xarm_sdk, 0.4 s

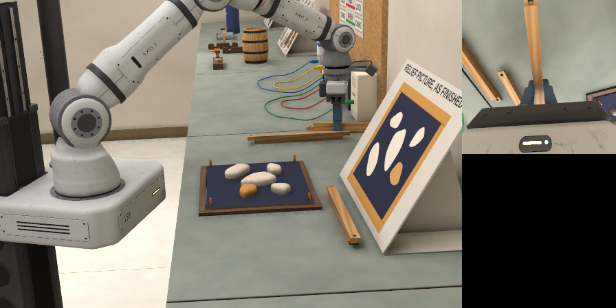R 546 443 62, 0 0 -100, 8 -100 0, 17. Camera 816 -1291 533, -29 91 -30, 95 29 -5
arm.set_servo_cartesian([546.5, 443.1, 62.2, -179.9, -0.2, 4.6])
arm.set_gripper_position(132)

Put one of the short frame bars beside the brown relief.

arm.set_servo_cartesian([490.6, 390.5, 70.5, -180.1, 0.1, 8.8])
arm.set_gripper_position(87)
